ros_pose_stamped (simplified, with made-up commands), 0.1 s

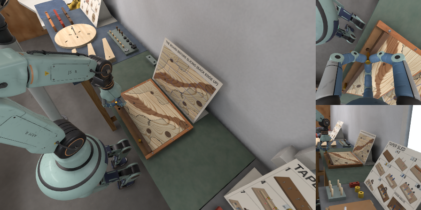R 201 110 65, 4 1 -100, 99 14 4, 8, tips 0 -13 132, 10 5 132, -10 5 132. Base. Camera 208 -352 693, 23 49 -84, 90 -44 0
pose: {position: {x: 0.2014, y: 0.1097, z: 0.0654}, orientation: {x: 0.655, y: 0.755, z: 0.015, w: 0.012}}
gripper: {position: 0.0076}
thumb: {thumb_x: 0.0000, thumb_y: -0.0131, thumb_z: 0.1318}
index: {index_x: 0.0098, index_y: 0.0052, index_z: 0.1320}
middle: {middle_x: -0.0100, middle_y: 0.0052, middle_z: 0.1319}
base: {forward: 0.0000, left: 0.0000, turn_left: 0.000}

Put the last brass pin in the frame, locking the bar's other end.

pose: {position: {x: 0.2020, y: 0.1100, z: 0.0634}, orientation: {x: 0.657, y: 0.754, z: 0.010, w: 0.010}}
gripper: {position: 0.0000}
thumb: {thumb_x: 0.0000, thumb_y: -0.0100, thumb_z: 0.1302}
index: {index_x: 0.0042, index_y: 0.0029, index_z: 0.1292}
middle: {middle_x: -0.0052, middle_y: 0.0028, middle_z: 0.1289}
base: {forward: -0.0001, left: 0.0000, turn_left: 0.000}
